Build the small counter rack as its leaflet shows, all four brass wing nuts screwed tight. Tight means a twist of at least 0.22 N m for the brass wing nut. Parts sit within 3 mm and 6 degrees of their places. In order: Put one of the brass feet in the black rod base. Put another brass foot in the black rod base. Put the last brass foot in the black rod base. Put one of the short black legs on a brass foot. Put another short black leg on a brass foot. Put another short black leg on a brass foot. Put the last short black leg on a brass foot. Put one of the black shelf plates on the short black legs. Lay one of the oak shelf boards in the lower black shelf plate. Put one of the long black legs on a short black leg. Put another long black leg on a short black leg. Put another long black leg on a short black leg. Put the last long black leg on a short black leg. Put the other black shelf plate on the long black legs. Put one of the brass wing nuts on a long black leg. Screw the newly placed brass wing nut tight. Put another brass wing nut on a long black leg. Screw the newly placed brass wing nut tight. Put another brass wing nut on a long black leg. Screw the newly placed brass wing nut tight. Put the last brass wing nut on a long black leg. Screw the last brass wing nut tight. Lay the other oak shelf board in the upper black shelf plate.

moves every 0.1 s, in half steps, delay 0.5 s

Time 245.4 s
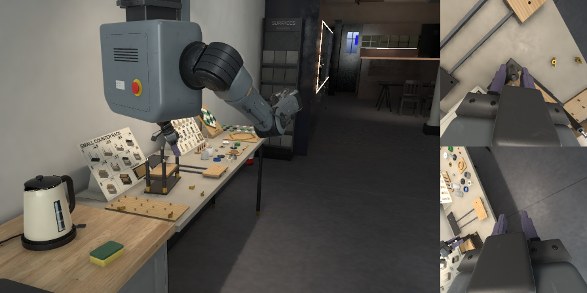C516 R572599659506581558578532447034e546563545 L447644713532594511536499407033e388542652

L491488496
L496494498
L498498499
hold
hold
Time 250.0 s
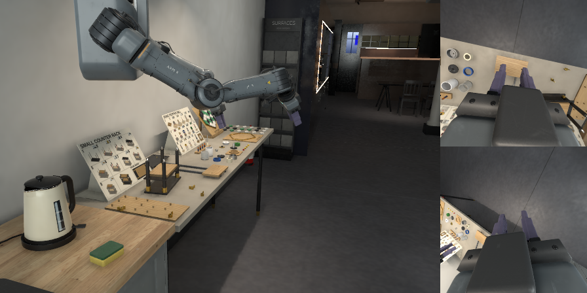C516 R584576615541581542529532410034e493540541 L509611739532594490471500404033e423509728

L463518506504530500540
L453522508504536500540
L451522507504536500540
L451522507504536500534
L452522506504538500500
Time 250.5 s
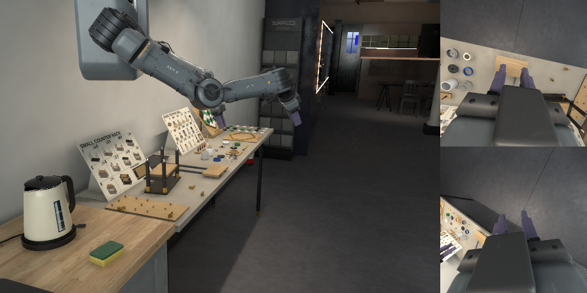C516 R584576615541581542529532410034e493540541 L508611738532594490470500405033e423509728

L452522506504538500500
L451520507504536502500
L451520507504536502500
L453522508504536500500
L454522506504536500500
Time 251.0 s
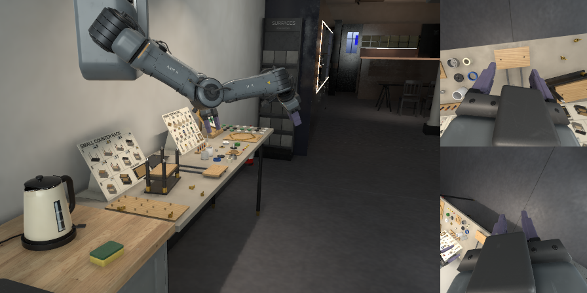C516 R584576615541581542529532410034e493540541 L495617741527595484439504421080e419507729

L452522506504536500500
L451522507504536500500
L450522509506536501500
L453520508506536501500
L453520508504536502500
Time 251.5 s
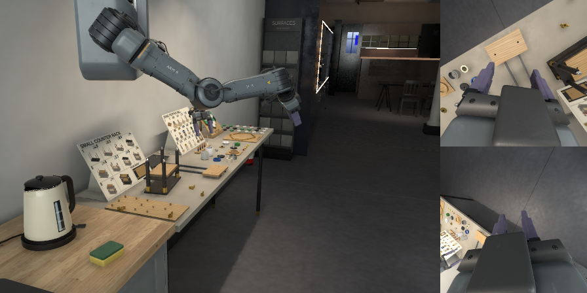C516 R584576615541581542529532410034e493540541 L482623743520596479416506447080e417507729

L450522509504536502500
L450522509504536500500
L450520509504536500500
L452520510504536500500
L452522510504536500500
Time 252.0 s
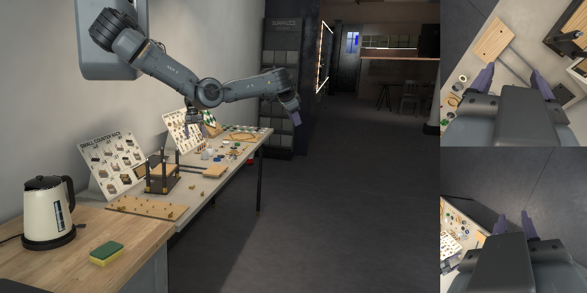C516 R584576615541581542529532410034e493540541 L469629744513597478402508480080e415507729

L451522507504536500500
L453520508506536501500
L452522510506536501500
L452522510504536502500
L452522510504536502500
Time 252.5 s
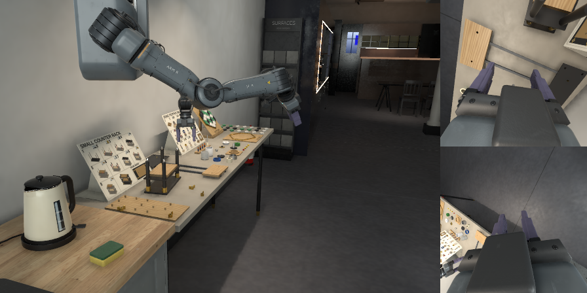C516 R584576615541581542529532410034e493540541 L454635747504598479402508518080e414509729

L454520511504536500500
L452522510504536500500
L452520510504536500500
L450520509504536500500
L452520510506536501500
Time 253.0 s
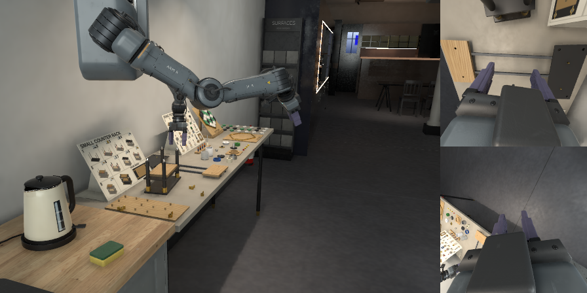C516 R584576615541581542529532410034e493540541 L442641750498598483413506548080e413510729

L452522510506536501500
L455522509504536500500
L451522512504536500500
L454522511504536500500
L454522511504536500500
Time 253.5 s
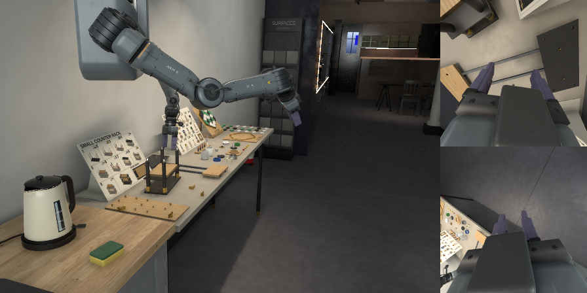C516 R584576615541581542529532410034e493540541 L429647752493599489435504576080e412511728

L456520512504536500500
L452520510504536500500
L455520509504536500500e502514496
L452522510506536501500
L458520512507536499500
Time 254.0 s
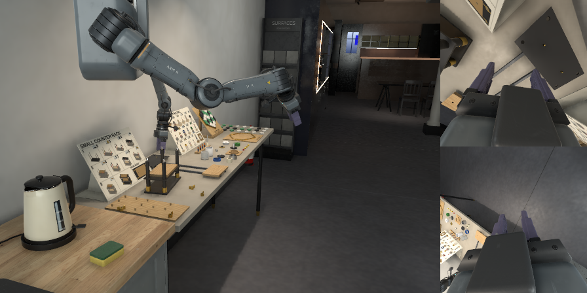C516 R584576615541581542529532410034e493540541 L416653755490599496465500594080e411514728

L452520510504536500500
L457518510504532500500
L464518508504528500500
L476512505502520501500
L488506503502510501500
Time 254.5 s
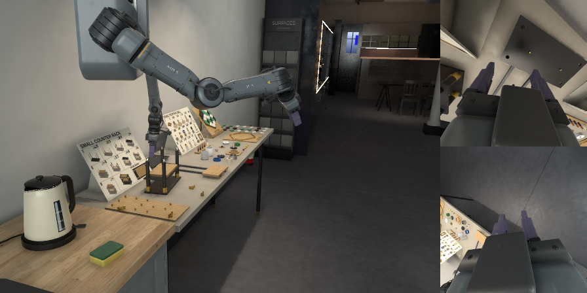C516 R584576615541581542529532410034e493540541 L403659758490599504499495600080e410518727

hold
L498500499500502500500
L500500500
hold
L500502500
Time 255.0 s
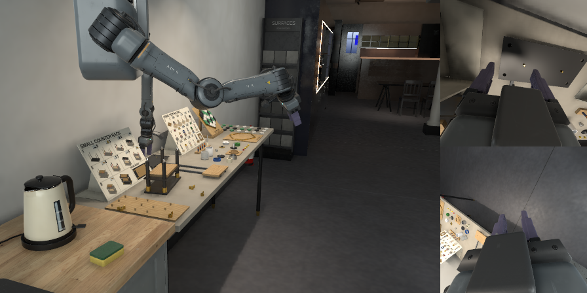C516 R584576615541581542529532410034e493540541 L393663760492599510525492597080e408524725

L500518500
L499536502
L501542498
L500536500
L499528502
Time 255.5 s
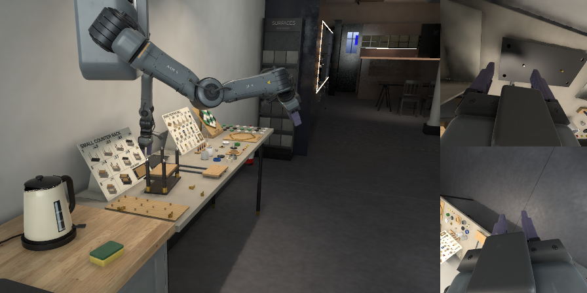C516 R584576615541581542529532410034e493540541 L393663760492599510526492596080e408524724

L500524500
L500516500
L500510500
hold
hold
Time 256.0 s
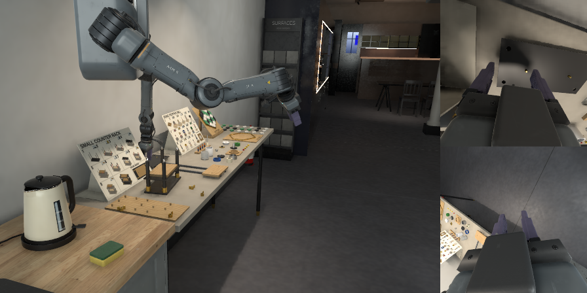C516 R584576615541581542529532410034e493540541 L393672761492599510525492596080e409534720

L500500500500500500460
L500500500500500500460
L500500500500500500460
hold
hold
L501500498500500500460
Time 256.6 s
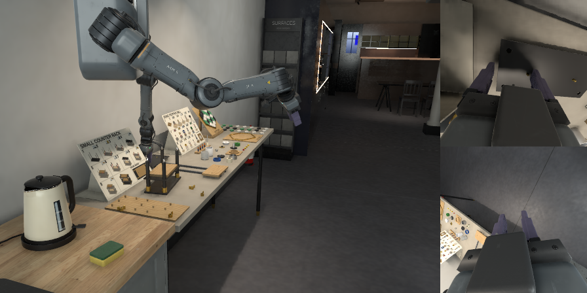C516 R584576615541581542529532410034e493540541 L393675761492599510525492596080e408539716

L500500500500500500490
L500500500500500500490
L500500500500500500490
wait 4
L503472497
L508442492
L513420495
L518416479
L523416471
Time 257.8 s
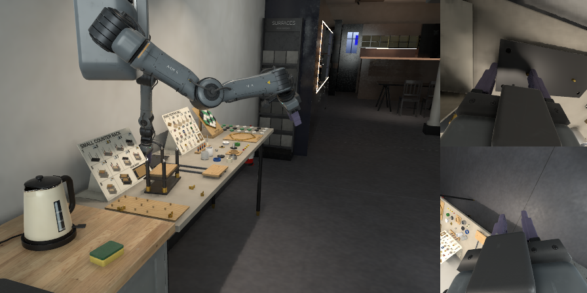C516 R584576615541581542529532410034e493540541 L393675761492599510525492596068e408539716

L527418472
L525418472
L526418470
L526418470
L528422471
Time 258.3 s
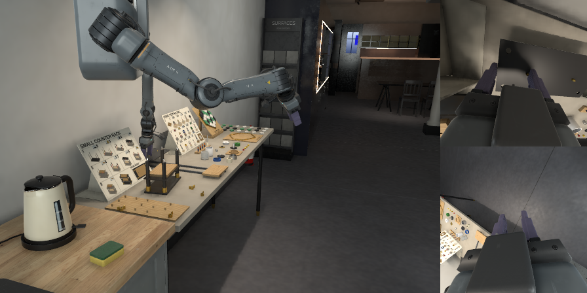C516 R584576615541581542529532410034e493540541 L396658756491599510525493596068e407514728

L523436477
L518452484
L508470491
L503484497
Le490498498
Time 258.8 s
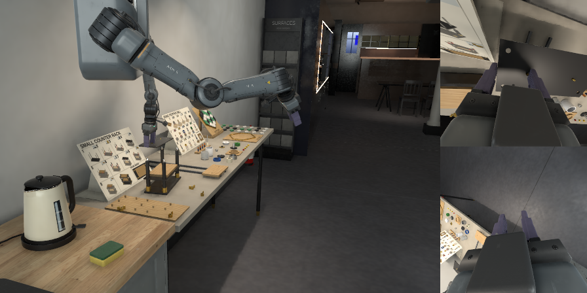C516 R584576615541581542529532410034e493540541 L403638748491599510525493596068e401495730

L502496501
hold
L501498503504500500500
L501498503
hold
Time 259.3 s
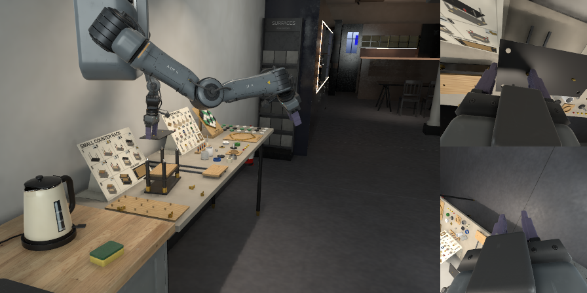C516 R584576615541581542529532410034e493540541 L407627743491599509525493596068e396485729

B500499499
B497491491
B493478476
B487465460
B483454449
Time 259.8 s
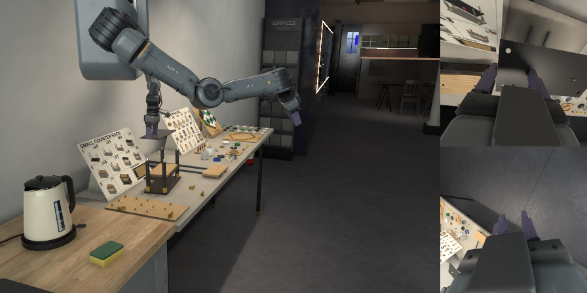C516 R584576615541581542529532410034e493540541 L407627743491599510525492596068e395485729

B481449443
B481450443
B483456450
B487467462
B493480477
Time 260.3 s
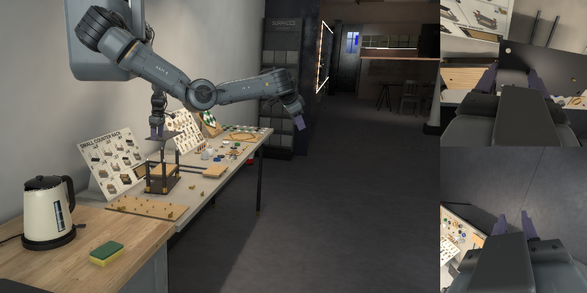C516 R583576588545581538521532408034e488540526 L419627732492599511534493594068e403485720

hold
hold
hold
hold
hold
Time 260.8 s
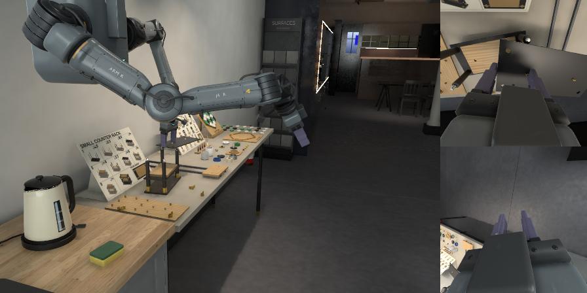C516 R573576531551581529504532405034e468540486 L438628702494599512551493586068e422485693

hold
L491496475503492499500
L483494447503484499500
L479494428503480499500
L477494421501478498500
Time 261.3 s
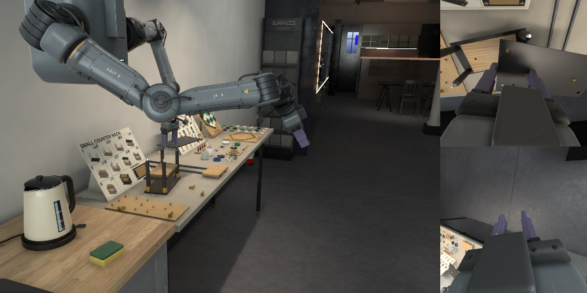C516 R573576531551581529503532405034e466540484 L438627703494599512551493586068e423485692

L475494415501476498500
L475492415501476498500
L477492416501478498500
L478496423503480499500
L485508448503484499500
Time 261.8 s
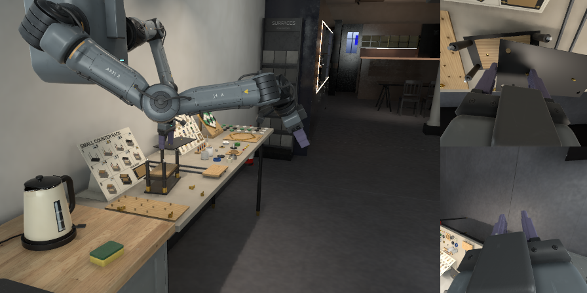C516 R573576531551581529503532405034e466540484 L435626690493599512539492592068e423484691

L492518473500492500500
L495516491
L498508499503500499500
hold
hold
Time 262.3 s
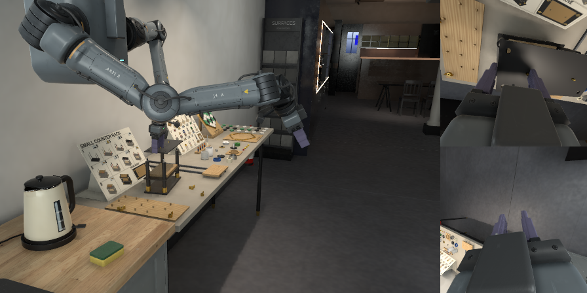C516 R573576531551581529503532405034e466540484 L428626668492599510519491598068e424486691

hold
hold
L502498501
L501498503
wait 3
L501500503504500502500
L499504502
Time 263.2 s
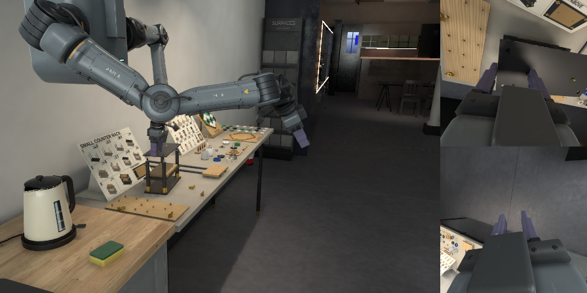C516 R573576531551581529503532405034e466540484 L428629666492599510517492598068e426490691

L500508500
L499510502
L501508503
L499506502
L499506502
L499508502
L500508500
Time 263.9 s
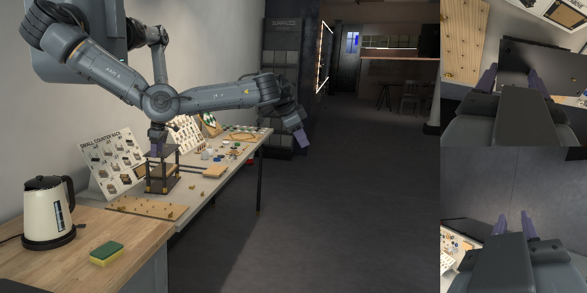C516 R573576531551581529503532405034e466540484 L427630666491599510517492598068e427492691

L500508500
L501508503
L501508503
L499506502
L499504502
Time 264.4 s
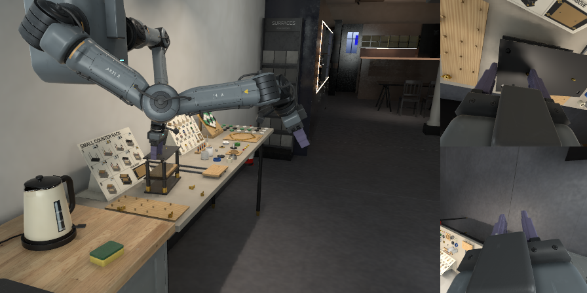C516 R573576531551581529503532405034e466540484 L427634666491599510517492598068e429495691

L501502503
hold
hold
L499500502500500500514
L499500502500500500510
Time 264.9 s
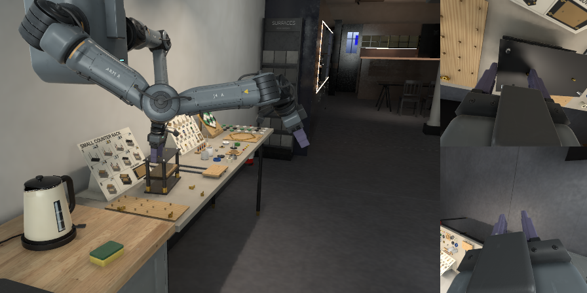C516 R573576531551581529503532405034e466540484 L427636666491599510517492598068e429497691

L499500502502500501500
hold
hold
hold
hold
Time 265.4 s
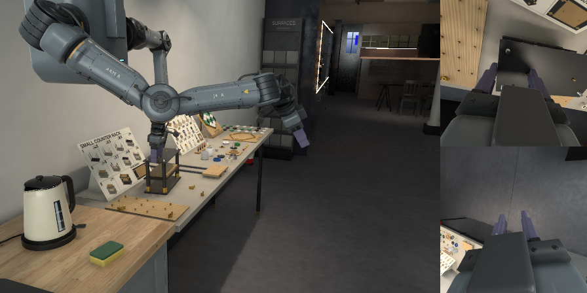C516 R573576531551581529503532405034e466540484 L427637666491599509517492598068e430497691

hold
hold
hold
L501502498
hold
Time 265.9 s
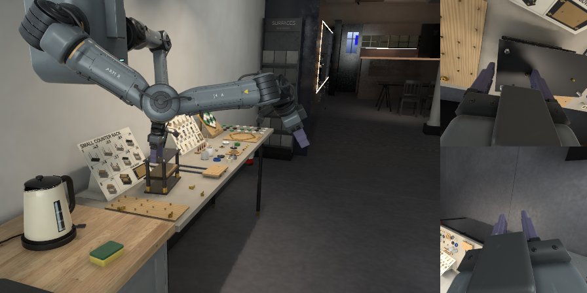C516 R573576531551581529503532405034e466540484 L427637667490599510517492598078e430497691

L501500498
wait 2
L506478502500500500472
L512458503500496500500
L519462506501482498500
L525480507501470498500
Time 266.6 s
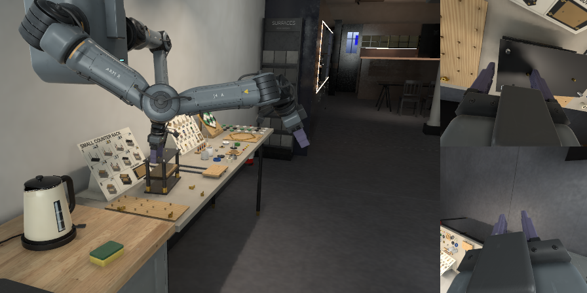C516 R573576531551581529503532405034e466540484 L427637666490599510517491598078e430498691

L529492508501464498500
L535496510501464498500
L539498510501464498500
L539500510502464496500
L537500511502464496500
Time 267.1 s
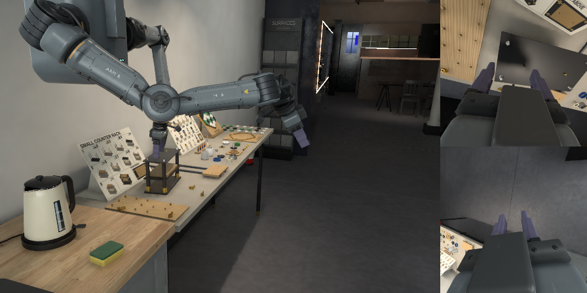C516 R573576531551581529503532405034e466540484 L431630667490599509504491600065e427491691

L537500511501462498500
L537502511501462498500
L535504510502464496500
L533506510502464496500
L531510509501464498500
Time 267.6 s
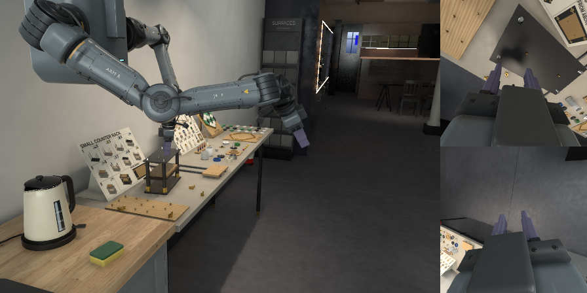C516 R573576531551581529503532405034e466540484 L440629670490599507473490596050e428491691

L529514508501464498500
L527516507502464496500
L527518507502464496500
L525520507501464498500
L522522505501464498500
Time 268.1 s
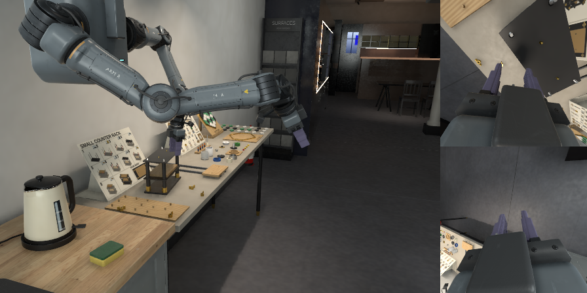C516 R573576531551581529503532405034e466540484 L450630673490599504441491580050e429493691

L519526506502462496500
L517530505502462496500
L516532504501464498500
L514534504501464498500
L514536504502464496500
